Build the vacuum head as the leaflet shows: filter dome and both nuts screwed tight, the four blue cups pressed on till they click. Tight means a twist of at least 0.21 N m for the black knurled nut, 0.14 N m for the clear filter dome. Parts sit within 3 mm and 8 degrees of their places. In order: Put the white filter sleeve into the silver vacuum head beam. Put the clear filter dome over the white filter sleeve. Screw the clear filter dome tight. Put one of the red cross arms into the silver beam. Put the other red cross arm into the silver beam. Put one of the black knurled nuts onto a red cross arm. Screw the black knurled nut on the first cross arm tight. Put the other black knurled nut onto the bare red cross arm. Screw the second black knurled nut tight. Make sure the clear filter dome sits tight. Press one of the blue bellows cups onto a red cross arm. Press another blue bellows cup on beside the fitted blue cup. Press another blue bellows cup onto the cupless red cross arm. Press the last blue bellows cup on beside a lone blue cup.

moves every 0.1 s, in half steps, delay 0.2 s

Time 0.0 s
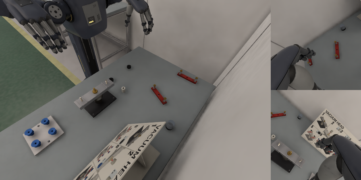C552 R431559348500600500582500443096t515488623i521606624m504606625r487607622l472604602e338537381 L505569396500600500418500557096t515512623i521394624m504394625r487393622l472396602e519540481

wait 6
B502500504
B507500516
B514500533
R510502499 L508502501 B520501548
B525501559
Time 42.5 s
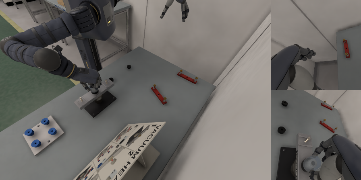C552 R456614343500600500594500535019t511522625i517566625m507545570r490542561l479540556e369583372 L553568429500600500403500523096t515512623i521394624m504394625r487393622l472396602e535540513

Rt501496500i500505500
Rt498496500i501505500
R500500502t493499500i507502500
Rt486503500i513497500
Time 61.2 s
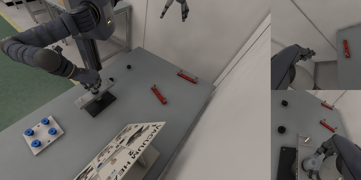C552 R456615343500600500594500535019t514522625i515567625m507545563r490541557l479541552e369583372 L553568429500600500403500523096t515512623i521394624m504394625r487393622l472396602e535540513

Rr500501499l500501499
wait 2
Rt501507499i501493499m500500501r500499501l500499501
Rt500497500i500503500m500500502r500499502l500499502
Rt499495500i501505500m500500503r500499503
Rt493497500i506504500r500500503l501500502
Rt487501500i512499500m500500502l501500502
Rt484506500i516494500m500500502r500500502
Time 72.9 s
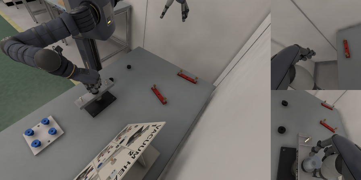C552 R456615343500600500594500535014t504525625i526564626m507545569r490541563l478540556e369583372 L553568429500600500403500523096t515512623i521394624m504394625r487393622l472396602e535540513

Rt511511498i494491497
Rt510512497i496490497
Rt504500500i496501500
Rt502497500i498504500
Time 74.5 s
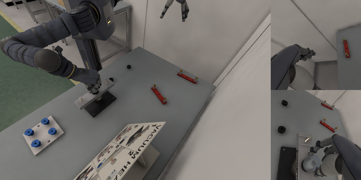C552 R456615343500600500594500535009t498529625i530561626m507545569r490541563l478540556e369583372 L553568429500600500403500523096t515512623i521394624m504394625r487393622l472396602e535540513

Rt512507499i493492497
Rt513508498i492492496
Rt513509498i492492497
Rt513510498i493491497
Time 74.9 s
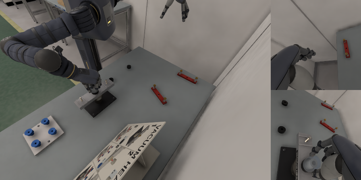C552 R456615343500600500594500535015t504525625i524564626m507545569r490541563l478540556e369583372 L553568429500600500403500523096t515512623i521394624m504394625r487393622l472396602e535540513

Rt511511498i495490497
hold
Rt503498500i498503500
Rt502496500i500506500
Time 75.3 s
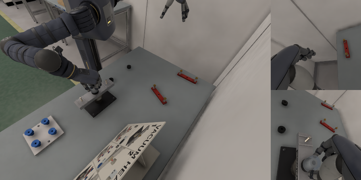C552 R456615343500600500594500535019t513522625i515566625m507545569r490541563l478540556e369583372 L553568429500600500403500523096t515512623i521394624m504394625r487393622l472396602e535540513

Rt500496500i502505500
Rt493499500i507502500
Rt486503500i513497500
Rt483507499i515493500
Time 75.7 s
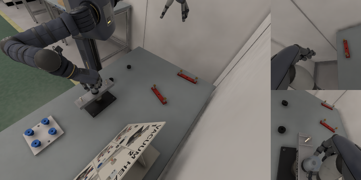C552 R456615343500600500594500535025t512518625i517571625m507545569r490541563l478540556e369583372 L553568429500600500403500523096t515512623i521394624m504394625r487393622l472396602e535540513

Rt489509499i511492500
Rt497510500i503491499
Rt505512500i496489498
Rt509512500i494488497
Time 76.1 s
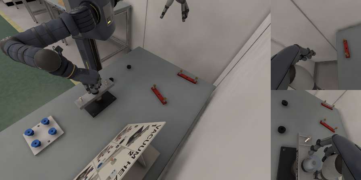C552 R456615343500600500594500535013t496526625i532563625m507545569r490541563l478540556e369583372 L553568429500600500403500523096t515512623i521394624m504394625r487393622l472396602e535540513

Rt510508500i494491498
Rt511507500
Rt511506500i493492497
Rt511507499i493492497
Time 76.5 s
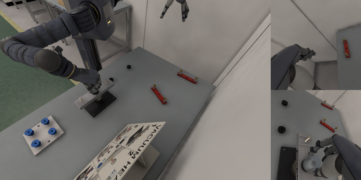C552 R456615343500600500594500535010t500528625i530562626m507545569r490541563l478540556e369583372 L553568429500600500403500523096t515512623i521394624m504394625r487393622l472396602e535540513

Rt512508498i492492496
Rt512509498i492492497
Rt513510498i493491497
Rt512511498i494491497
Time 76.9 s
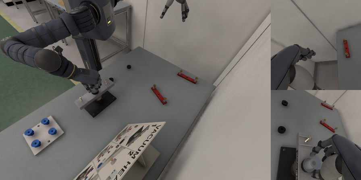C552 R456615343500600500594500535016t505524625i523565626m507545569r490541563l478540556e369583372 L553568429500600500403500523096t515512623i521394624m504394625r487393622l472396602e535540513

Rt511512498
Rt506499500i496502500
Rt506496500i498505500
R500500500t505496500i499506500
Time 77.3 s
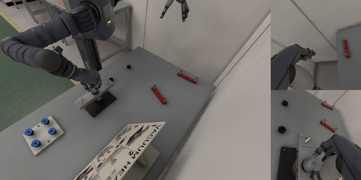C552 R456615343500600500594500535019t509522625i516566625m507545569r490541563l478540556e369583372 L553568429500600500403500523096t515512623i521394624m504394625r487393622l472396602e535540513

Rt497498500i504503500
Rt489501500i511499500
Rt484506500i516494500
Rt485508500i514493500
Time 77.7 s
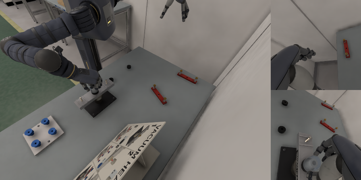C552 R456615343500600500594500535025t509518625i520571626m507545569r490541563l478540556e369583372 L553568429500600500403500523096t515512623i521394624m504394625r487393622l472396602e535540513

Rt493509499i506492499
Rt502511500i498490499
Rt509513500i494488497
Rt511509501i494490498
